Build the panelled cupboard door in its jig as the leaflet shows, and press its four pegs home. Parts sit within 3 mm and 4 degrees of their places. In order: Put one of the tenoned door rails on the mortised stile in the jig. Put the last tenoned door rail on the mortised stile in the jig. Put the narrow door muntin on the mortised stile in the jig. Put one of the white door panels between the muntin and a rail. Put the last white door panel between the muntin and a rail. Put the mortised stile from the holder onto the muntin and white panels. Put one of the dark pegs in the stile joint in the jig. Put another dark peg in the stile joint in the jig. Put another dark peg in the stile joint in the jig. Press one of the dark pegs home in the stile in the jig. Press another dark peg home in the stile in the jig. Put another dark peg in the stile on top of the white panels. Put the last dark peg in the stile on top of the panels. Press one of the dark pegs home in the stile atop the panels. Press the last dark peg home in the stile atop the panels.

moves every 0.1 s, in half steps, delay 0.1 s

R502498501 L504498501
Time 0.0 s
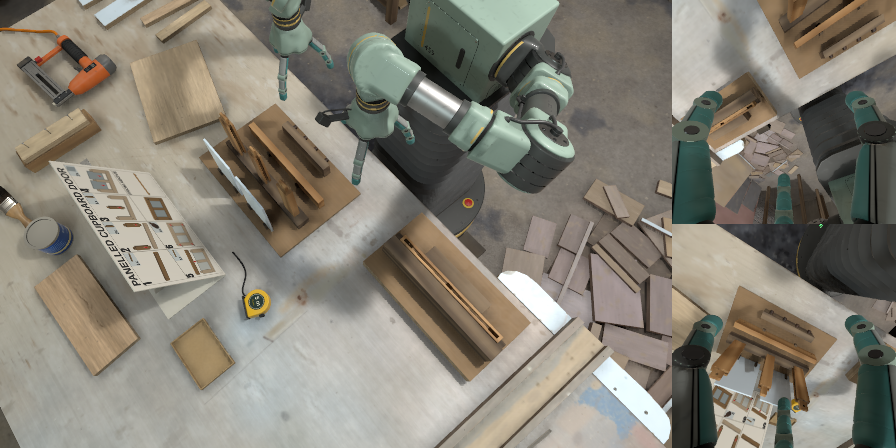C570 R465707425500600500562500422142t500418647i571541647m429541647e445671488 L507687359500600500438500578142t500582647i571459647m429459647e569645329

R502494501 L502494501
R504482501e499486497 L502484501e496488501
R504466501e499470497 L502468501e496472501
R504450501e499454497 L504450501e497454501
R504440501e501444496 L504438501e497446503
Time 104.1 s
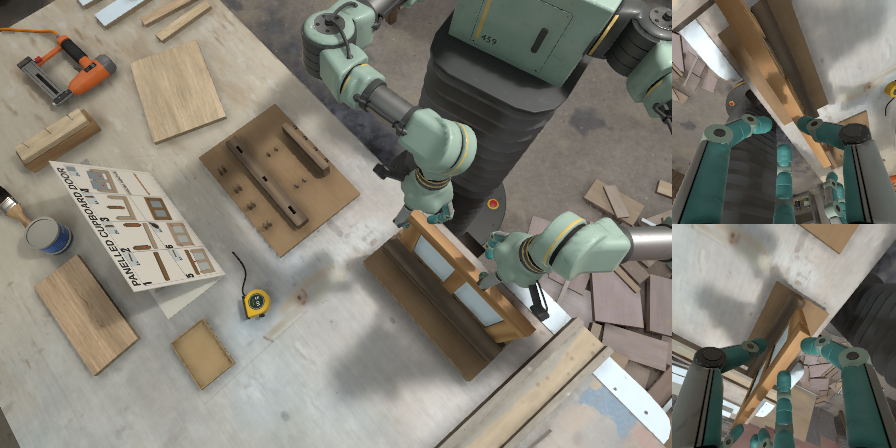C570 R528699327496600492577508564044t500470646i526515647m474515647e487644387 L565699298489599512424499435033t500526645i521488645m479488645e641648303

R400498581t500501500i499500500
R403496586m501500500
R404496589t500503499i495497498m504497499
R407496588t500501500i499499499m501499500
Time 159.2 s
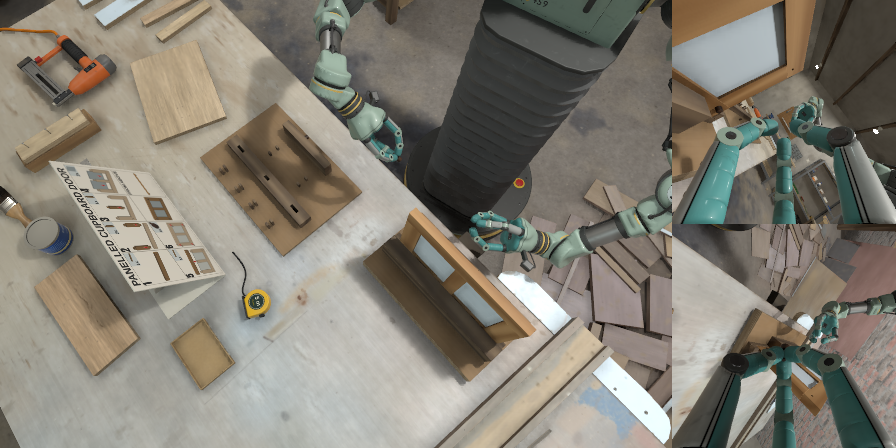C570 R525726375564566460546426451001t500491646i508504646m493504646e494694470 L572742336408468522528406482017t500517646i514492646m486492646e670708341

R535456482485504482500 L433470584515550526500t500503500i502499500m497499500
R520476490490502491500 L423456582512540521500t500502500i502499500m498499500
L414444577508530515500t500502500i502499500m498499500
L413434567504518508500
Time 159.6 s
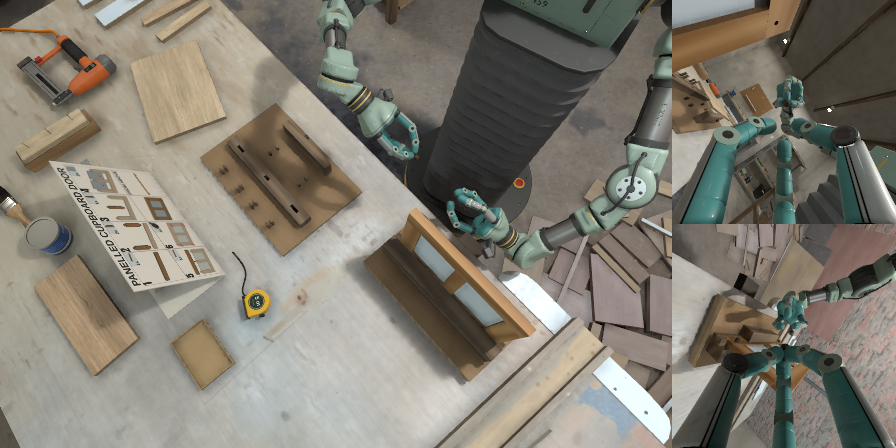C570 R532717371569553451535416459001t500491646i508504646m493504646e495697470 L560737351425452545534413464023t500520646i516491646m483490646e649715348

L422438559t500501500i502499500m499499500
L442448544t500501500
L460462531
L482478517
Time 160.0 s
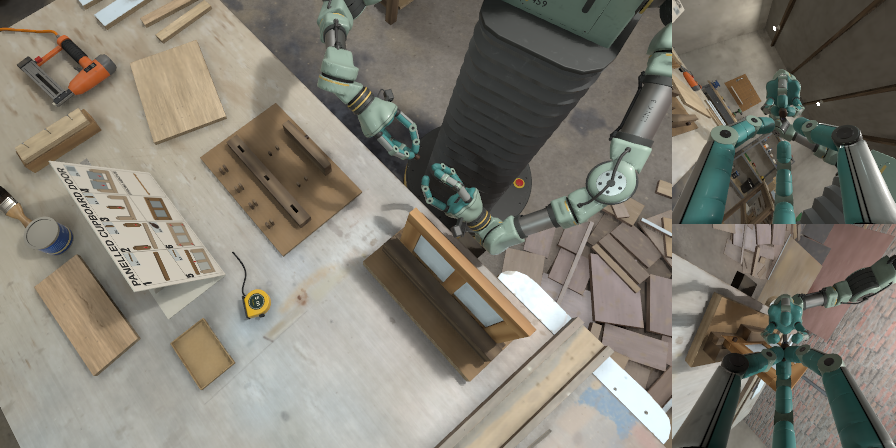C570 R532717371570552450534415459001t500491646i508504646m493504646e495697470 L545726362430449550533415459026t500521647i518489646m482490646e640711348

hold
hold
hold
hold
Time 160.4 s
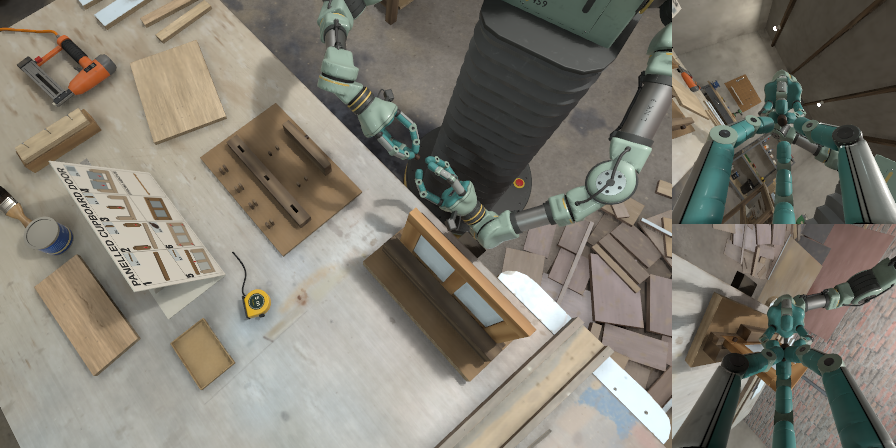C570 R532717371570552451534415459001t500491646i508504646m493504646e495697470 L543724364430449550533415460027t500521647i519489646m482489646e639710347

hold
L504496501
R504498499 L506494500
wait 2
R504496501
hold
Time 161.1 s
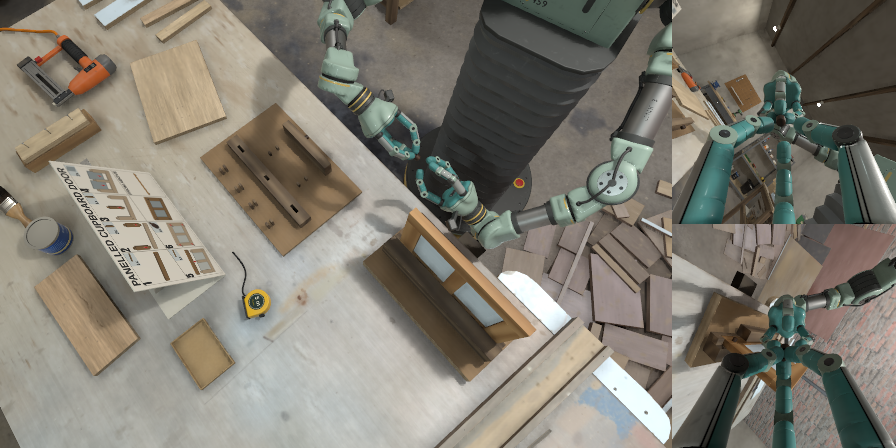C570 R532717371570552451534415459001t500491646i508504646m493504646e495697470 L543724364430449550533415460027t500521647i519489646m482489646e639710347

hold
L493494510
L482492517
L476486522
L479484519
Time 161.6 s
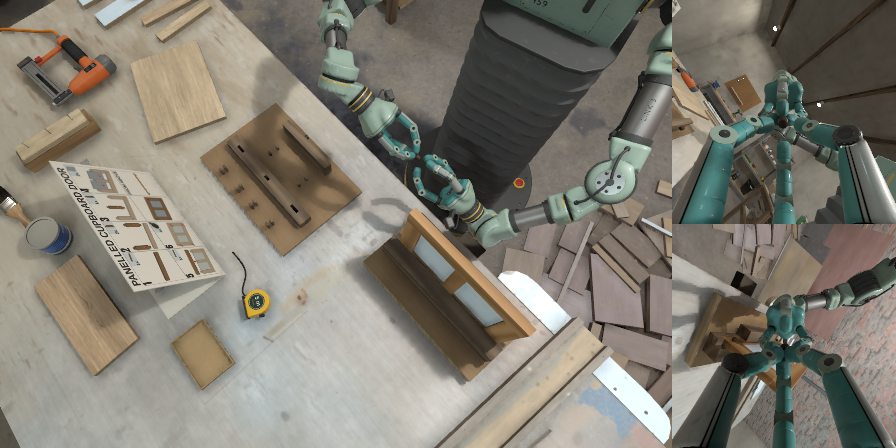C570 R532717371570552451534415459001t500491646i508504646m493504646e495697470 L541723365430449550533415460027t500521647i519489646m482489646e638710347

L482484515
L486486512
L493488508
hold
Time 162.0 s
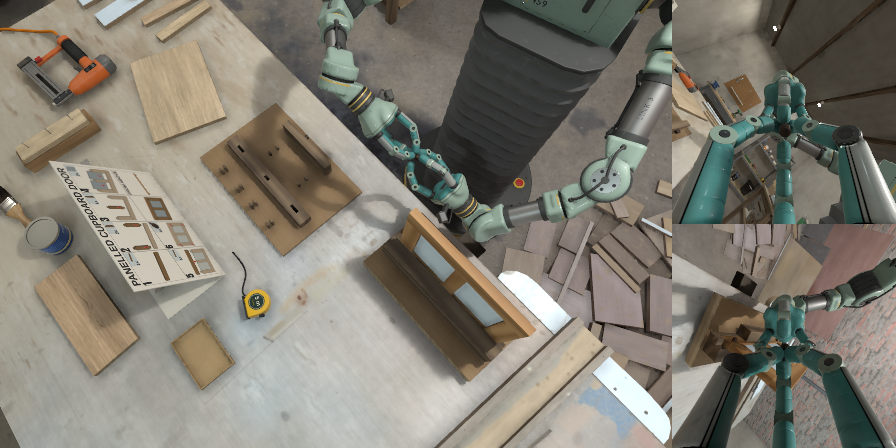C570 R532717371570552451534415459001t500491646i508504646m493504646e495697470 L537721368430449550533415460027t500521647i519489646m482489646e635709348

hold
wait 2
Lt500496500i497502500m503502500
L505496504t500495500i496502500m504502500
Lt500495500i496502500m504502500
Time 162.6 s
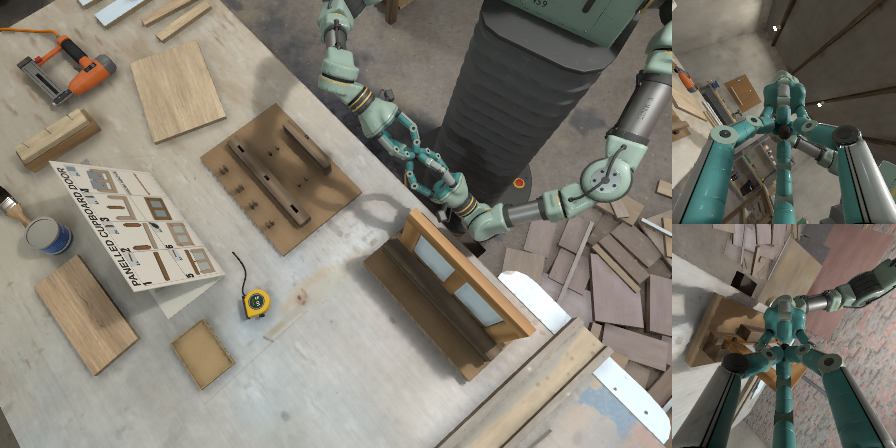C570 R532717371570552451534415459001t500491646i508504646m493504646e495697470 L537721368430449550533415460024t500519647i518490646m483490646e635709348

Lt500495500i496502500m504502500
L504496501t500495500i496502500m504503500
Lt500495500i496502500m504503500
Lt500499500i496503500m504503500
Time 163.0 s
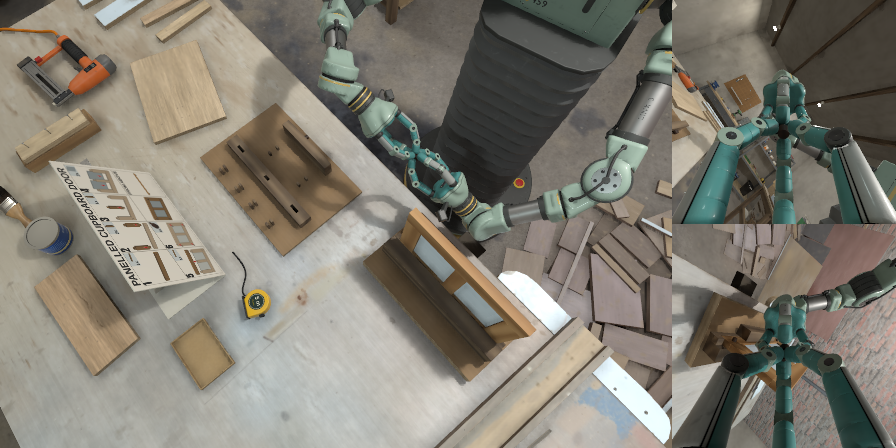C570 R532717371570552451534415459001t500491646i508504646m493504646e495697470 L537721368430449550533415460013t500513647i513492647m488493647e635709348

Lt500501500i500501500m504502500
Lt500496498i496502498m503502498
Lt500489495i489506494m510505494
Lt500484492i483509489m515508489
